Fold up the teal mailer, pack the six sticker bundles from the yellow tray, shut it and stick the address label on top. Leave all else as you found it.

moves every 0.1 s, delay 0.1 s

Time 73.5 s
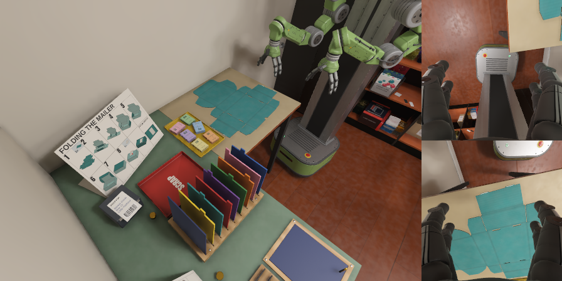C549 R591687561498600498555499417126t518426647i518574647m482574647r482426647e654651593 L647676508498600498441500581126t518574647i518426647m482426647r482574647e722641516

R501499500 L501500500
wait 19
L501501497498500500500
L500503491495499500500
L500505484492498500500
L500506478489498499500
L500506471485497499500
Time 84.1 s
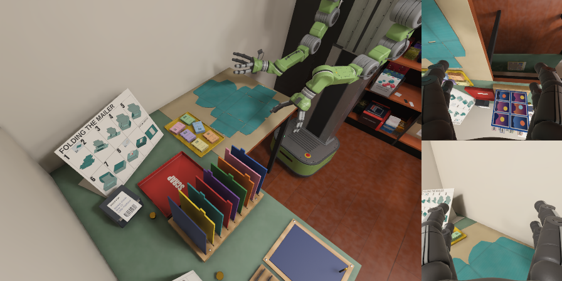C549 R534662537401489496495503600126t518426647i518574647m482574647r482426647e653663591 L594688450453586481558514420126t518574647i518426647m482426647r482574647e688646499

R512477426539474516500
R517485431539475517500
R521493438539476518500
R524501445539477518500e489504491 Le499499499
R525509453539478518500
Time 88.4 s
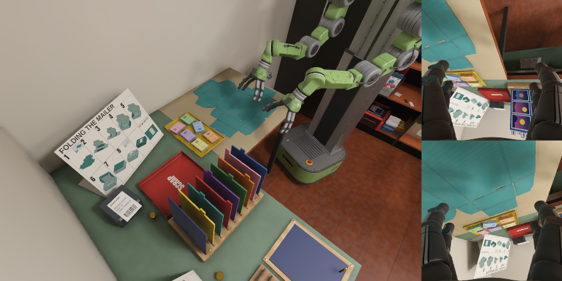C549 R552689502456583467537483409126t518426647i518574647m482574647r482426647e642653562 L580688451450586491540514410126t518574647i518426647m482426647r482574647e681646480

B516552437
B518555433
B519559429
B520562426
B521564423
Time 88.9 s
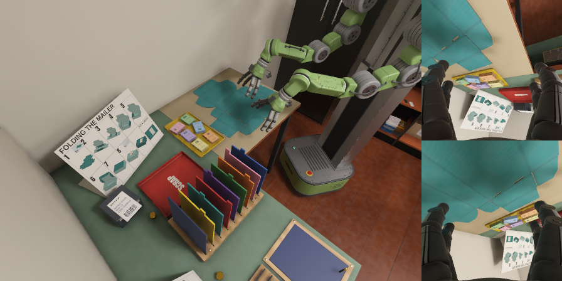C549 R549689511450584478515483403126t518426647i518574647m482574647r482426647e650653550 L564688455449586502518514403126t518574647i518426647m482426647r482574647e671646462

B521565421
B522565420
B522565421
B522566421
B521565421
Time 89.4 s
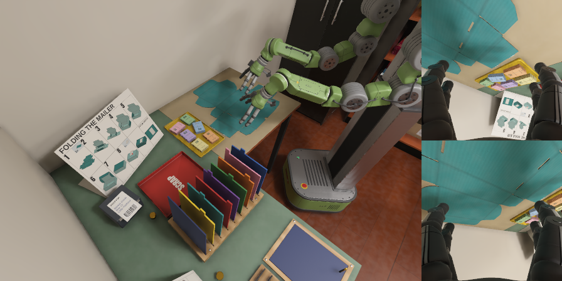C549 R548689523445584494485483403126t518426647i518574647m482574647r482426647e655653531 L545688465453586518489514402126t518574647i518426647m482426647r482574647e649646440

B521563423
B520561426
B519560429
B517556432
B516553436
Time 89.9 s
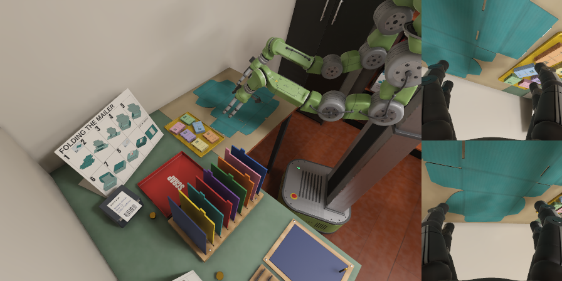C549 R550689534446584510458483411126t518426647i518574647m482574647r482426647e655653511 L531688479460586530461514409126t518574647i518426647m482426647r482574647e624646426

B515549441
B514544447
B512539452
B510535458
B508530465
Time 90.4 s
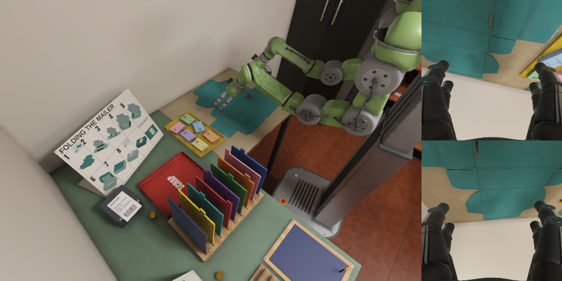C549 R553689543449584521440483421126t518426647i518574647m482574647r482426647e652653497 L523688492467586538443514419126t518574647i518426647m482426647r482574647e602646421

B507524472
B505517479
B503511486
B501506493
hold
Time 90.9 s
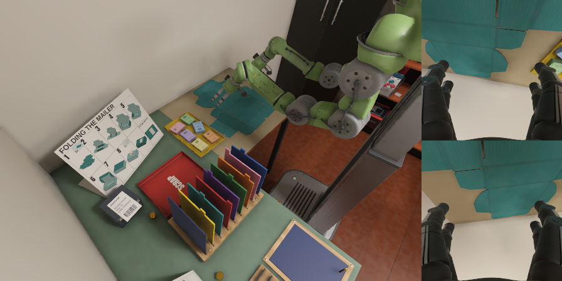C549 R555689545451584525434483427126t518426647i518574647m482574647r482426647e649653491 L521688498470586541436514424126t518574647i518426647m482426647r482574647e592646420

hold
hold
hold
hold
R492508507t500504500i500496500m500496500r500504500 L492509506t500496500i500504500m500504500r500496500
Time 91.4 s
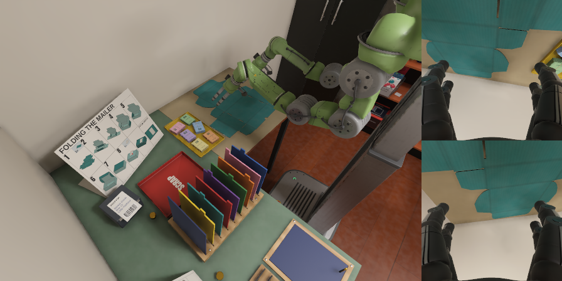C549 R556689546451584525434483427126t518426647i518574647m482574647r482426647e649653490 L521688498470586541436514424126t518574647i518426647m482426647r482574647e592646420

R483518515t500509500i500491500m500491500r500509500 L483519514t500490500i500510500m500510500r500490500
R475528522t500512500i500488500m500488500r500512500 L475527522t500488500i500512500m500512500r500488500
R470534527t500510500i500489500m500489500r500511500 L470533526t500490500i500511500m500511500r500489500
R471537525t500507500i500489500m500489500r500511500 L471536525t500493500i500511500m500511500r500489500
R476537521t500505500i500489500m500489500r500511500 L475536521t500495500i500511500m500511500r500489500
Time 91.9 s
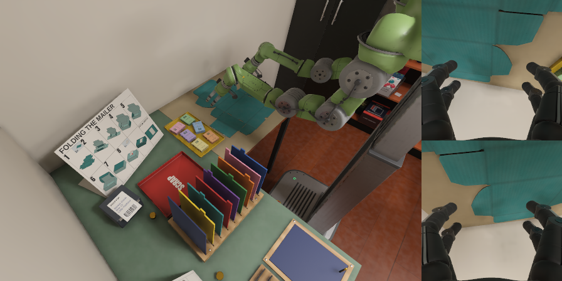C549 R543703556452584525434483427104t518440647i518560647m482560647r482440647e639650497 L509702509471587540436514424104t518560647i518440647m482440647r482560647e582644429

R485534513t500505500i500489500m500489500r500511500 L484533513t500495500i500511500m500511500r500489500
R493528506t500506499i500489499m500489499r500511499 L492528506t500494500i500511499m500511499r500489499
R499516502501500501500t500507500i500489495m500489495r500511495 L498516501t500493500i500511494m500511494r500489494
Rt500508500i500488489m500488489r500512489 L501504499t500492500i500512489m500512489r500488489
Rt500510498i500487485m500487485r500513485 Lt500490498i500513485m500513485r500487485
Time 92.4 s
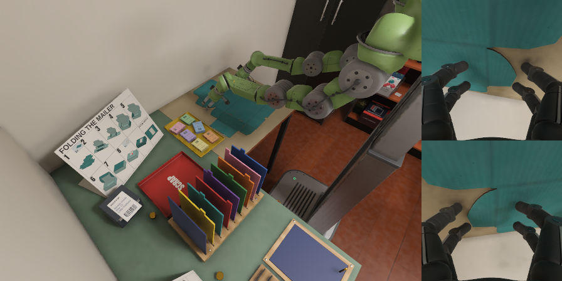C549 R537716562451583526434484427077t518448646i518541644m482541644r482459644e629645505 L503715514470586541436513424077t518552647i518459643m482459643r482541643e573641438

Rt500511495i500491489m500491489r500509489 Lt500490495i500506492m500506492r500494492
Rt500511491i500497494m500497494r500503494 Lt500489491i500503494m500503494r500497494
Rt500510488i500499498m500499498r500501498 Lt501490488i500502498m500502498r500498498
Rt500511493i500497499m500497499r500503499 Lt500489493
R502498498t500511499i500486495m500486495r500513495 Lt500489499i500514495m500514495r500486495
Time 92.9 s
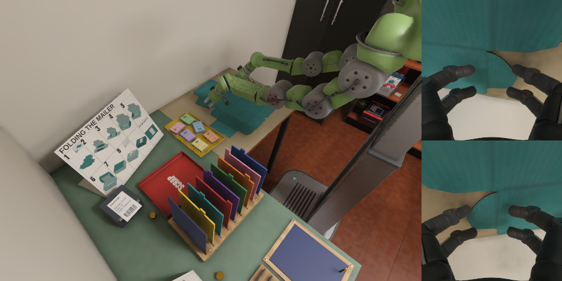C549 R537718562451584525434484427049t518466635i518531630m482531630r482469630e629646505 L503717514470586541436514424050t519534635i518469631m482469631r482531631e573642438

Rt500497501i500500501m500500501r500500501 Lt500502501i500501500m500501500r500499500
R501499499t501499496i500504501m500504501r500497501 L501499499t500502496
R501503500i500507502m500507502 L501503499t500501495i500495502m500495502r500505502
R502508499t500502496 L502508498500499500500i500497501m500497501r500503501
R503509499500499500500 L503509497
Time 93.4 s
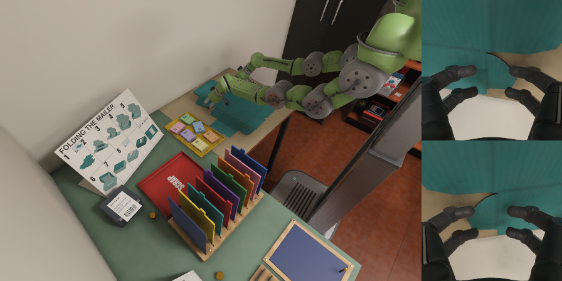C549 R537719562451583525434483427044t519470631i518529630m482529630r482471630e629646505 L503718514470586541436514424043t518531631i518472631m482472631r482528631e573642438

R503506498r500499500 L503505498
R506502495 L506502495i500499500m500499500r500501500
R511501490 L512501490
R516501486 L517501486
R519501484t500499501 L519501484
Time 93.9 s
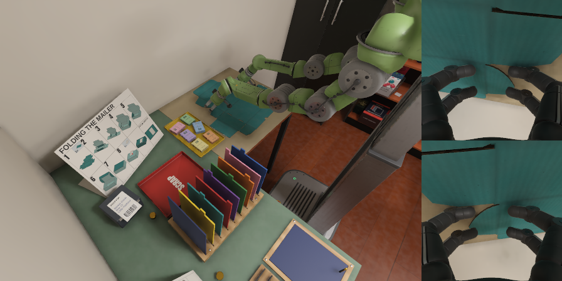C549 R540721559451583525435484426043t518470630i518530630m482530630r482470630e632648503 L506720511470586540437513424044t518529630i518470631m482470631r482530631e575645436

R521501482 L520501483
R522502482 L521501483t500501500
R521502482 L521501483
R521502483t501499501 L521502483
R521501483 L521501483
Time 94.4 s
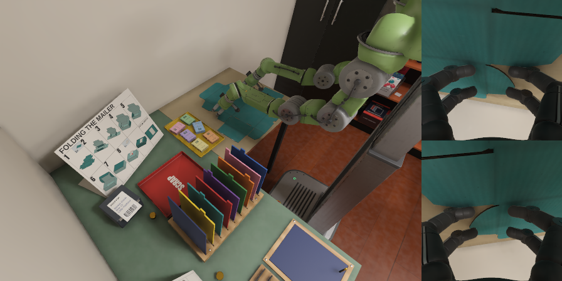C549 R552721550451583525435484426044t518470630i518530630m482530630r482470630e646658493 L518720502469586541437514424044t518530630i518470631m482470631r482530631e588653423

R522501482 L521501483
R521502482 L521501483
R520502483t500500501 L520501484
R512501489 L512500490t501501501
R503500498 L502499498
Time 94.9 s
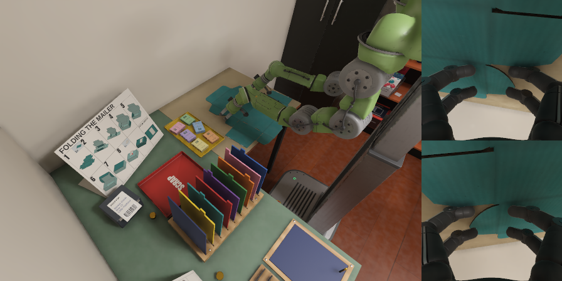C549 R561720542451583525435484426044t519470631i518530630m482530630r482470630e656662485 L528720494470586540437513424044t518530630i518470631m482470631r482530631e597656415

R498500501
hold
Rt499499500 L500500500
Lt500500501
hold
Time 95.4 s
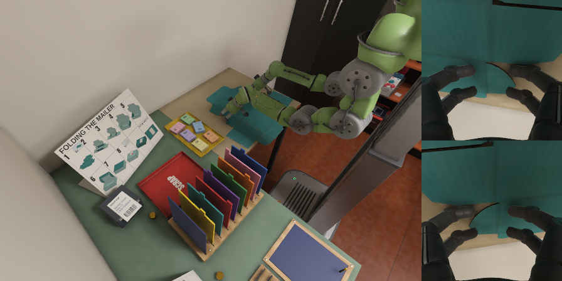C549 R561720542451584525435484426044t518470631i518530630m482530630r482470630e656661486 L527720494470586540437514424045t519530631i518470631m482470631r482530631e597656415

R501496500e499498501 L501496499e500497500
R501489500e499491501 L501489500e500490500
R500481500e499484501 L500481500t499500500e500484500
R501475499t500501499e499480500 L500475500e500481500
R501477499e499480500 L501477499t499500499e500480500
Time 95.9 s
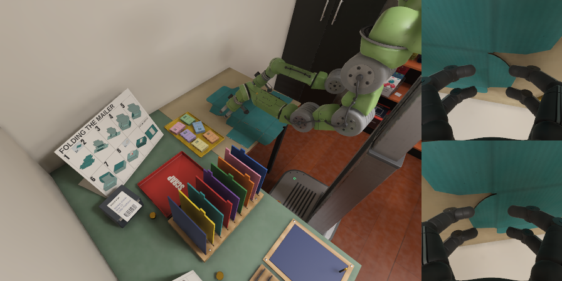C549 R561713542451583525435483426044t518470631i518530630m482530630r482470630e656656486 L527712494470586541437514424045t518530631i518470631m482470631r482530631e597650415

R501479499e499480501 L501479499e499480501
R501480500e499480501 L501479499e499480501
R501481500e499480501 L500480500e499480501
R500480500e499481501 L500480500e499480501
R500481499e499481501 L501481500e499481501
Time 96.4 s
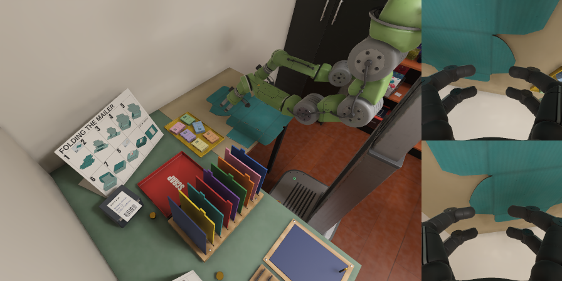C549 R561703542451583525435483426044t518470630i518530630m482530630r482470630e656647486 L527702494470586541437514424045t518530631i518470631m482470631r482530631e597641415

R501487499e499482501 L501487499e499482501
Re499489501
hold
hold
hold
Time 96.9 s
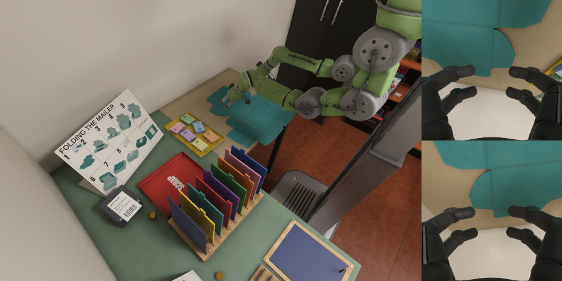C549 R561699542451584525435483426044t518470630i518530630m482530630r482470630e656640486 L527698494470586540437514424045t518530631i518470631m482470631r482530631e597634415

hold
R514499489503493497500 L510500500496511501500t500503502i500497502m500497502r500503502
R528501478507485494500 L519502501491523502500t500506507i500492508m500492508r500508508
R543504468511478491500 L525503501488531502500t500506507
R553505460513472489500 L527503501486535502500
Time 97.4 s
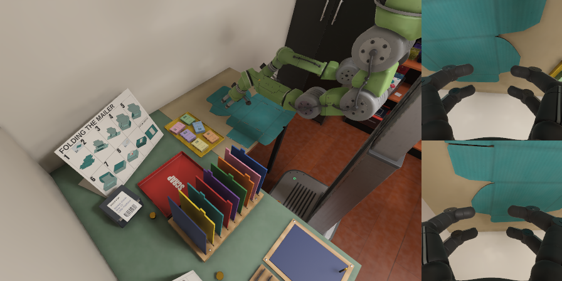C549 R569700536452585523446493416044t518470630i518530630m482530630r482470630e661641482 L531699494477589539421506439055t518535635i518464636m482464636r482536636e597634415

R558506455514468487500 L529504501486536502500
R557506454515467486500 L529505502486536502500
R550507454516467487500 L528505502485536502500
R542508453517467488500 L528504502485536502500
R532509452518467488500 L529505502485536501500t500501501
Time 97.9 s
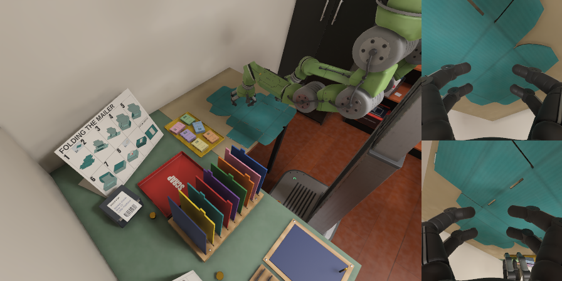C549 R601704509460589523511529405044t518470630i518530630m482530630r482470630e695641464 L546701495496598520401493511059t518537638i518462639m482462639r482538639e595631423

R523509451518467489500 L529506502485536501500
R518511450518467491500 L528511502486534502500
R515514454518469492500 L525518502488530502500
R510522469512479494500 L516526501493518501500
R504528485505490497500 L505529500
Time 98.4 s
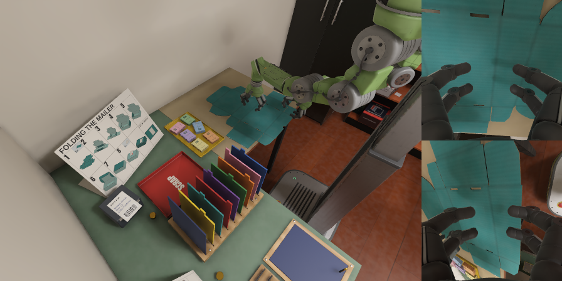C549 R610710488461587530560549437044t518470630i518530630m482530630r482470630e709638472 L558707497498600499422499562060t518538639i518462639m482462639r482538639e595629432

R501520493501496499500 L500519499
L499506499
R501500498 L500500498
hold
L501499499500500500500
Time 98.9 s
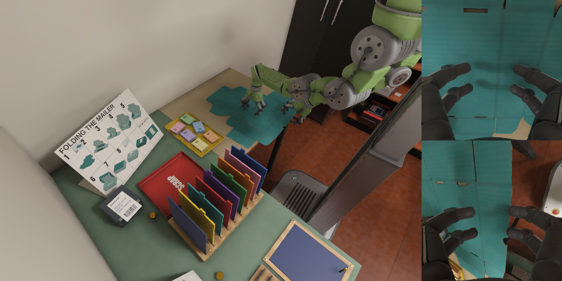C549 R611717485460587530565549442044t518470630i518530630m482530630r482470630e708640475 L558714497498600498423500563060t518538639i518462639m482462639r482538639e595630434

hold
R499507499 L500503499
R498520498 L500510498
R494523502 L500515498
R488513509500500501500 L500515499
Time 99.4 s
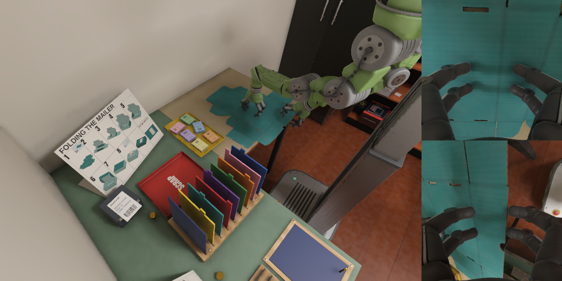C549 R610723485461587530565549442044t518470630i518530630m482530630r482470630e706641475 L558718497498600497423500563060t518538639i518462639m482462639r482538639e594631435

R486497511499500500500 L500511499
R489482508499500499500 L502511497
R489472508499500498500 L502511497
R484467511 Lt501502500i500501501
R476470517497500497500i500496499m500496499
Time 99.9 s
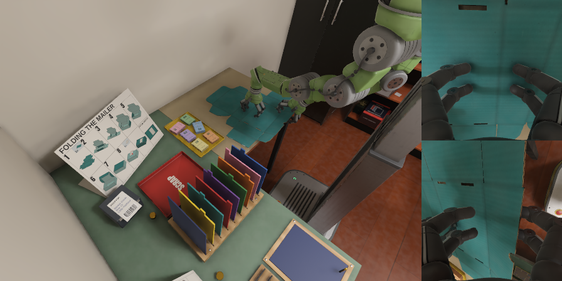C549 R605717490462588528565548441047t518470630i518534631m482534631r482470630e702642471 L558718498498600498423500563060t518538639i518462637m482462637r482538639e593630436

R468479523495501494500 Li500500502
R464492526493501492500i500494499m500494499 Li500499503m500499503
R465505526491500489500t500500501i500494499m500493499 Lt500501501
R470513523490500488500i500494499m500493499 Lm500498503r500500501
R477518518491500490500m500493498 Lt500500501
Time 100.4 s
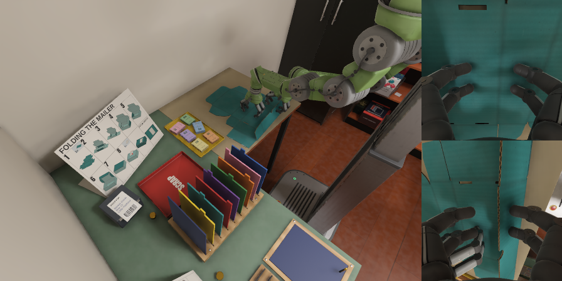C549 R590713502475595517571530436045t518470631i518531631m482533631r482470630e681643470 L558719498498600498423499563060t519539638i518463638m482463638r482538638e593631436

R484520512493500492500i500495499m500493498
R488520509495501493500 Li500497502m500495502
R490519507497501496500m500493502 Lt499499501i500495502m500493502
Ri500498504 Li500493502m500491502r500499500
Ri500499506m500494505 Lt499498500i500492502m500490502
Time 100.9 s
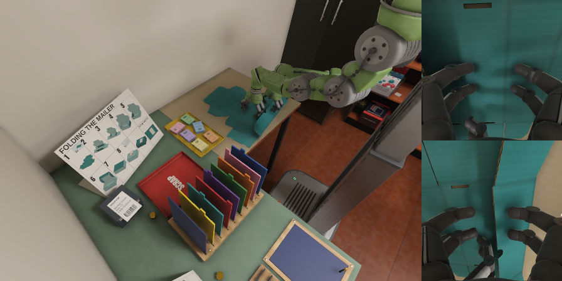C549 R586718506488599506575513435042t518470631i518528625m482530626r482470630e662642477 L558718498497600499423499563057t518540639i518467638m482467638r482539639e593630437

Ri500500507m500494506 Li500491502m500489502
Ri500500508m500494507 Lt500498500i500490502m500489502
Ri500500509m500494508 Lt500498500i500490502m500488502
R495515503i500500509 Li500489502m500488502
Ri500500508m500493507 Li500489502
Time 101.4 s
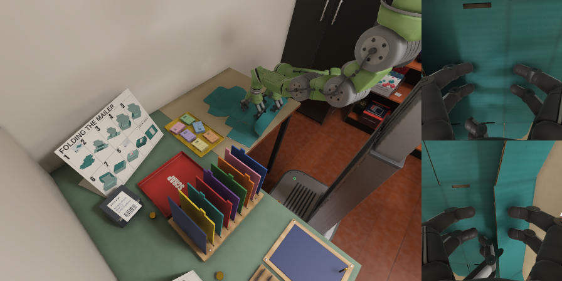C549 R586717506488599505575513435043t518470631i518529628m482532628r482470630e662642477 L558718498497600499423499563058t518539639i518465638m482464638r482538639e593630437

Ri500501508m500493507 Lm500489502
Rm500492507 Li500490502
Ri500501508 Lt501498500
R496519502502502501500
R498513500i500501507
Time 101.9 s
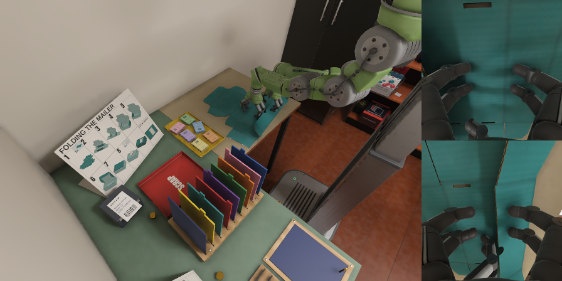C549 R585716506488599505575512435044t518470631i518530630m482532630r482470630e661642477 L558718498498600499423499563059t519537639i518462638m482461638r482538639e593630437

R502503497504502503500m500491505
R509496491505502504500i500503506 Lm500492502
R518489483504502504500i500503502 Lt500501500i500493503m500494502
R524489478i500500496m500498500 L503505494t500503500m500496502
R527496477500500499500i500499494m500501499 L503493494t500504501i500496503r500503501
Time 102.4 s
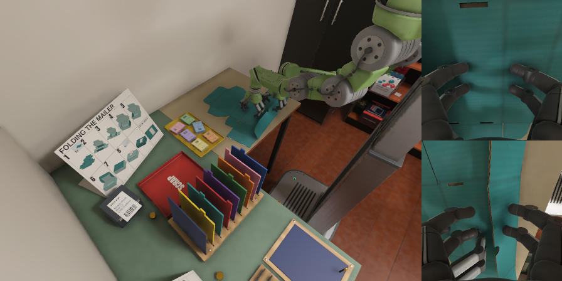C549 R591712501484598509573517434045t518470631i518531636m482524635r482470630e670642473 L557719498499600498423500563060t519535638i518458639m482457639r482536638e593630437

R526502479498500497500m500502498 L503478495i500496502m500499502
R522505481498500496500m500505497e516502496 L501463499i500503500m500504500r500501500
R516505486498500497500m500505497 L501468499i500506498m500507499
R508502493m500504498 L501484499i500506498m500506498
hold
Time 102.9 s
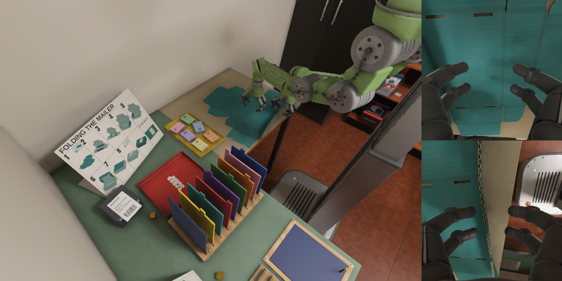C549 R602713492489599506574512434044t518470631i518530631m482529631r482470630e682642470 L558706497498600498423499563062t519538639i518460639m482461639r482538639e596629432

Li500502499
Rm500501500
hold
hold
R501501499
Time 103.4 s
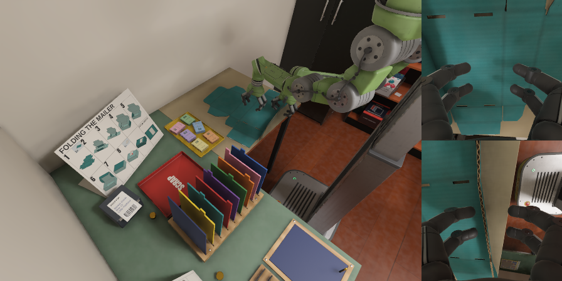C549 R602714492489599506574512434044t518470631i518530631m482530631r482470630e682642470 L558706497498600498423500563061t519538639i518462639m482462639r482539639e596629432

hold
R500501499
hold
hold
L495515502500497500500
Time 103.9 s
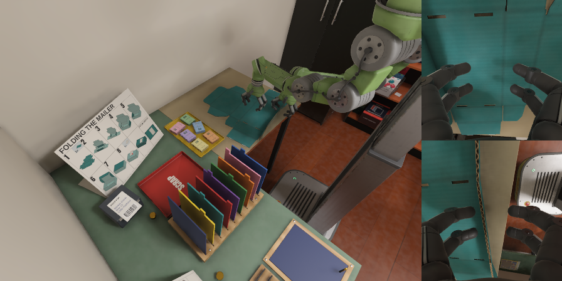C549 R602714492489599506574512434044t518470631i518530631m482530631r482470630e682642470 L558706497498600498423500563061t519538639i518462639m482462639r482539639e596629432

R499499501 L491529503500494500500
R491497510501497502500 L494530502500495500500
R482495519503495503500 L498525501
R475493523504496504500 L500519500
R471494524503497504500 L501514499
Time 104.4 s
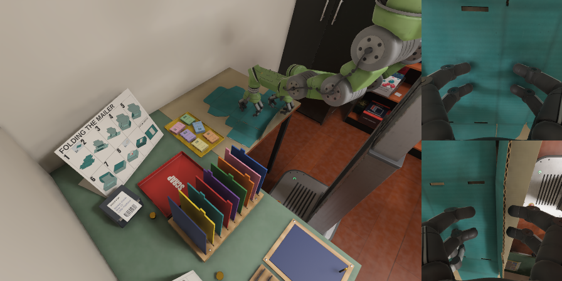C549 R596713498486599508576516438044t518470631i518530631m482530631r482470630e679643471 L555718499498600497419500558060t519537638i518462638m482462639r482538638e592629438

R471502522502499503500 L503512496
R473511520501500501500 L503512496t499502501i500501501
R478518516499500498500i500498499m500497499
R484520511497500497500i500497499 Li500500502m500500502r500500501
R489521508497500497500m500494500
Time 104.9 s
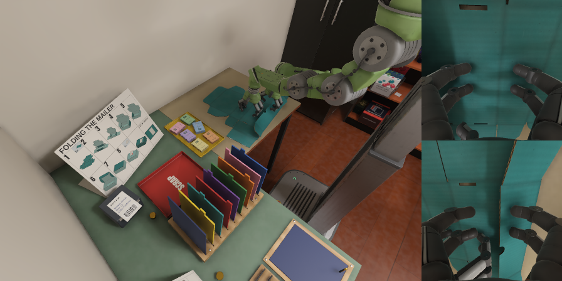C549 R584716508485599508578516439048t518470631i518534629m482535629r482470630e664643476 L555719499497600498419498558060t518539638i518463637m482464637r482539638e592629439

R491525506498501497500i500494502
R492523505i500492505m500491504 Li500496502m500495502r500497500
Rm500489506 Lt500498500i500494502
Ri500490507m500488506 Lt500497500i500493502m500493502
Ri500489508m500487507 Li500492503m500492503
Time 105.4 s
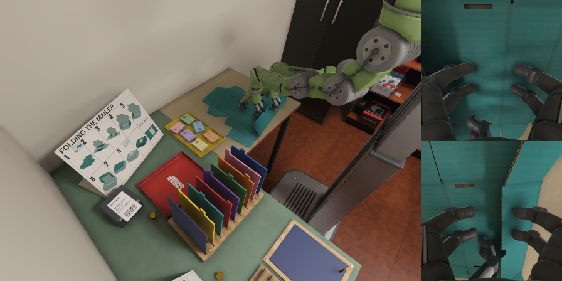C549 R583718508491600503579509439049t518470631i518536625m482537625r482470630e656641479 L556719498497600499419498558058t518540639i518466638m482466638r482539639e591629439

R496503503500500499500t500499500i500488509m500486508 L496504503500500499500t501497501i500491503m500491503r500498501
Rm500486508 Li500491503
Ri500491505m500488504 Lt500499500i500492502m500492502r500501500
Ri500494503 Lt500501499i500493501r500501499
Ri500495502
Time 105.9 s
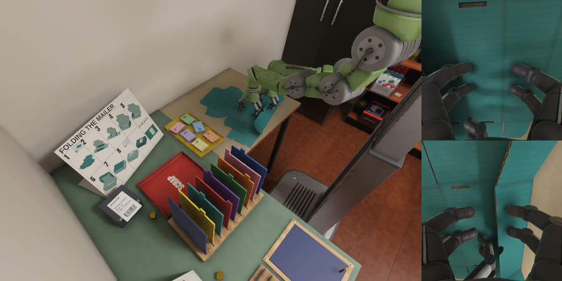C549 R582716509494600502580506440043t518469631i518528633m482530633r482470630e655641480 L554718500498600499419499558059t519537639i518462639m482462639r482537639e591629439

R501508498502500504500i500496501m500491500 Lm500494501
R507501495505498509500i500498501
R515496490508496512500i500500501m500494499 L501503499
R525497484506497508500i500503499m500498499 L502494498i500498501
R531500480i500504498m500502500 L502482497500500501500m500497500
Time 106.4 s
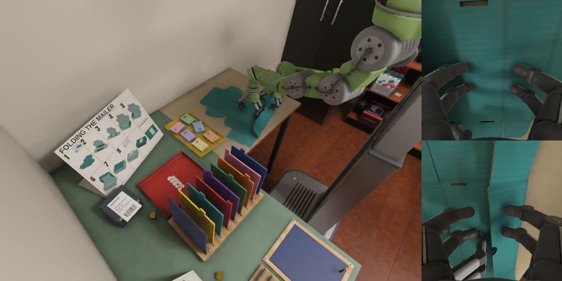C549 R586715507482598508581520444040t518469631i518525634m482521632r482470630e666643475 L554718500499600498419500558065t519538638i518457639m482459640r482538638e591629439

R531504480i500505498m500504500 L502471499i500503499m500502499
R525506483501500501500i500504498m500506499 L502471499i500505499m500505499
R514504491m500506499 L500483499
Rm500505499
hold
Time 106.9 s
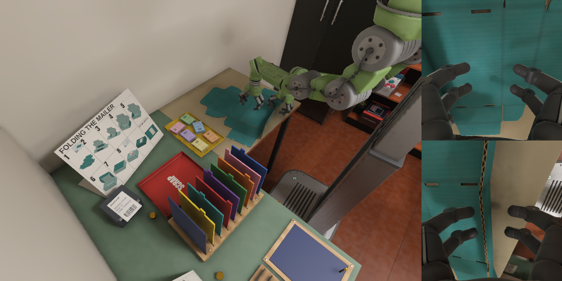C549 R598716499479597510580523445045t518469631i518530631m482528631r482470630e682644470 L555707499497600499419499558061t519538638i518461639m482461639r482538638e593628435

R500501499
hold
L502499498
R502499498
L502499498
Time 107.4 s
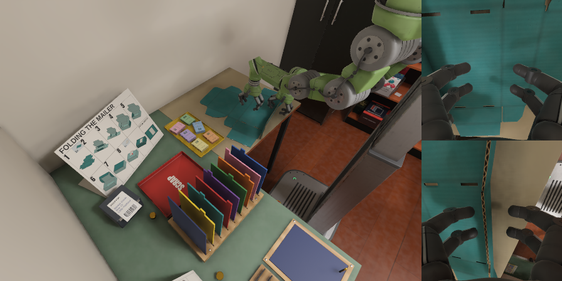C549 R597717499480597510580522445045t518469631i518530631m482530631r482470630e682644470 L555707499498600498419499558061t519538638i518461639m482461639r482538638e593628435

R501500499
hold
hold
R500499500t500499500m500499500 Li500501499m500501499r500499499
R499495502498500497500t500503500i500495500m500495500r500505500 L501500499t500496495i500505493m500505493r500495493
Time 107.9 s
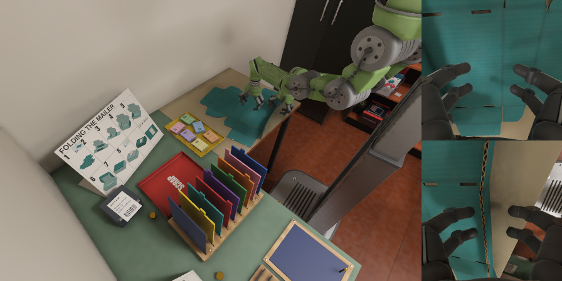C549 R598717499480597510580522445045t518469631i518530631m482530631r482470630e682644470 L555707499498600498419499558061t519538638i518461639m482461639r482538638e593628435

R500491505497499495500 L501500500500499500500t500495494i500505493
R508493510498501497500t500504500i500495500m500495500r500505500 L501498503502493498500i500505494m500505494r500495495
R519497514500505499500t500505499i500495500m500495500r500505500 L502495506504486496500i500503497m500503497r500498498
R526499517500507499500i500495500m500495500r500505500 L502494507505481494500t500499498
R528500518500507500500t500503500i500495500m500495500r500505500 L501494507506479494500t500498498
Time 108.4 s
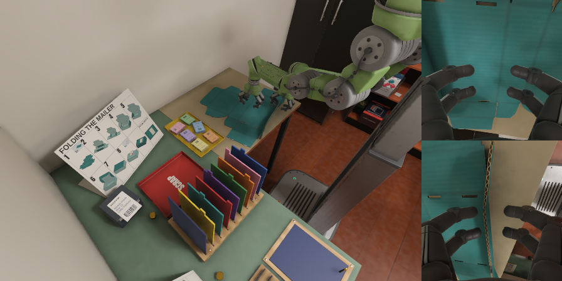C549 R604714506485599507578516439032t518475630i518523631m482522631r482478630e683643469 L556706501503600503409501542049t519533632i518469631m482469631r482531631e592627435

R526500518501506500500t500503500i500495500m500495500r500505500 L499494508506478493500t500499502i500503499m500503499r500497499
R522500515501506499500t500503500i500495500m500495500r500500501 L495494506506477493500t500496501i500509497m500509497r500491497
R513500509t500504500i500495500m500495500r500499500 L486494497505475492500t499500500i500501500m500501500r500499500
Rt500504500i500495500m500495500r500498500 L478496487504473490500t500500498i500497501m500497501r500503501
R501500499t500504500i500495500m500495500 L476498485504473488500
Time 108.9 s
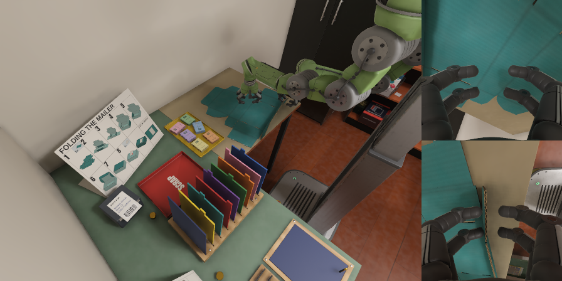C549 R613714512486599508573516433021t518480631i518516631m482516631r482479631e686642466 L553704502512598515401511503042t518531632i518473629m482473630r482527630e590626433

Rt500504500i500495500m500495500 L479500487503474486500
Rt500504500i500495500m500495500 L482502490502475485500r500501500
Rt500504500i500495500m500495500 L484502492501475484500
Rt500504500i500495500m500495500 L485503493501475482500
Rt500498500i500495500m500495500 L485503493501476482500
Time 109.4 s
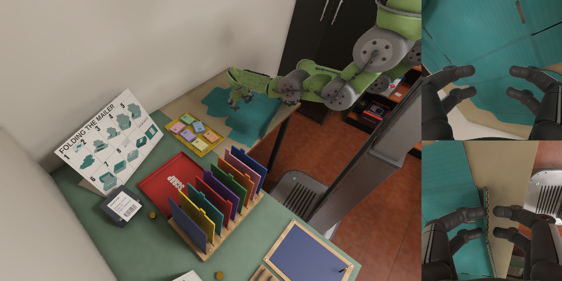C549 R613714512486599509573516434007t518486631i518509631m482508631r482479631e686642466 L544705496528591529418539457046t519531631i518469630m482469631r482531631e580624430

Rt500500499i500498499m500498499r500503499e499499500 L486503493501478484500e482500496
Rt500507496i500491494m500490494r500512495 L489502494501481487500e487503495
Rt500514492i500483487m500483487r500521489 L494501496501489493500e492501497
Rt500516490i500479483m500479483r500524485 L499499498e497499499
Rm500482485r500519488 L502499499500500500500e499500500
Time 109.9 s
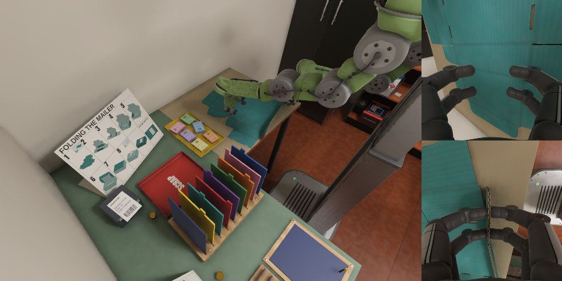C549 R613714512486599509573516434000t518488629i518504628m482502628r482486628e687642466 L539706495537583541447556436046t519531631i518469630m482469631r482531631e572623428

Le499500501
Rt501515490i500481485m500481485
hold
Rt501512493i500485489m500485489r500514492
Rt500504498i500494497m500494497r500505498
Rt499499500i500501500m500500501r500499500
Rt499498500m500501500
